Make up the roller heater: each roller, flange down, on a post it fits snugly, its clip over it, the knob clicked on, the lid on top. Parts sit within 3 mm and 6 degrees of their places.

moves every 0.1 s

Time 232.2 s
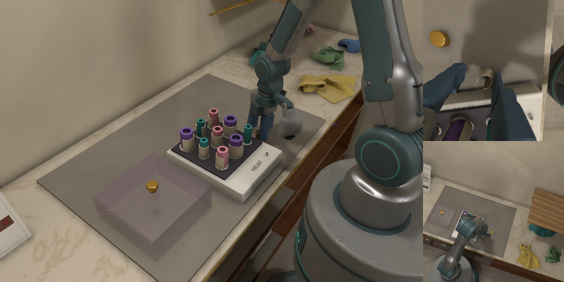C541 R542673458500600500545500411053e566524421

hold
R501499499
R501499499500500500460
R501499500500500500460
R500499500500500500460
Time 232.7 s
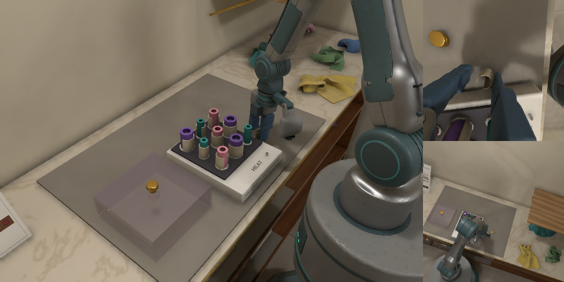C541 R542674458500600500545500411032e566524422

R500499499500500500460
R500499499500500500490
R501498499500500500490
R501497499500500500490
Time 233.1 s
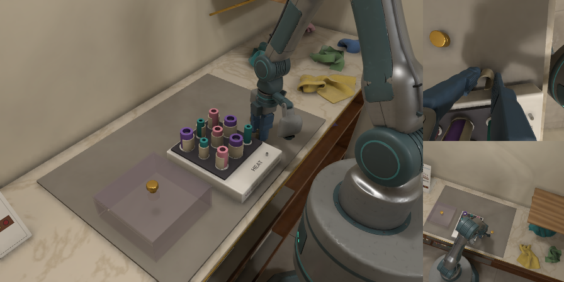C541 R542673458500600500545500411027e566524422

R501489499
R500477498
R497460495500505500500
R494448490500511500500
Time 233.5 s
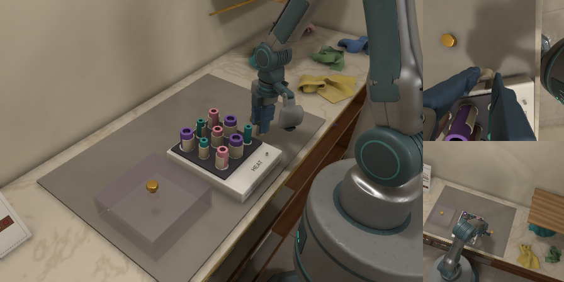C541 R541662457500600500541500409027e570520415

R488445483500516500500
R483448476499518500500
R479454472499519500500
R478460470499518500500
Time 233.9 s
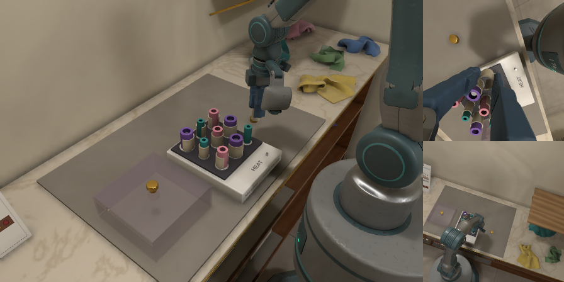C541 R534642448500600500517500401027e578513398

R481475473499514500500
R485490479498509500500
R492504488
R497509495499502501500
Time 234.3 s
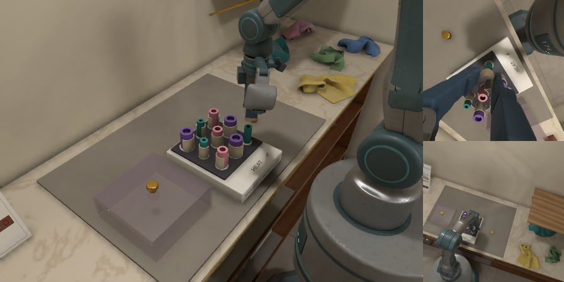C541 R528639441501600498506498400027e580512392

R501508498
hold
R501499499
hold
hold
